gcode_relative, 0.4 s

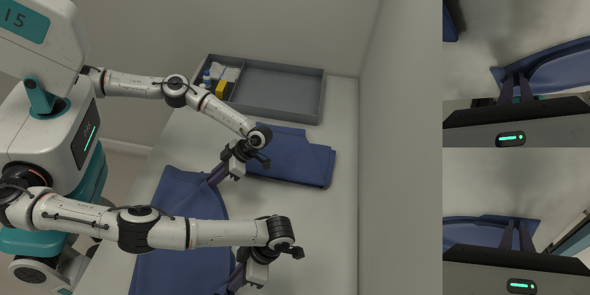R 557 -275 39, -36 2 -93, -7 -100 0, 16. L 463 75 32, -61 -2 -79, 3 -100 1, 16. Base. Camera 541 -781 1009, -3 72 -69, 100 5 1

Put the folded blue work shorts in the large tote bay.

T1 G91 G1 X27.1 Y-2.9 Z8.2 A-0.1 B-7.2 C-0.6 S25.6
T2 G91 G1 X29.1 Y-6.1 Z10.0 A0.3 B-7.8 C-2.0 S25.2
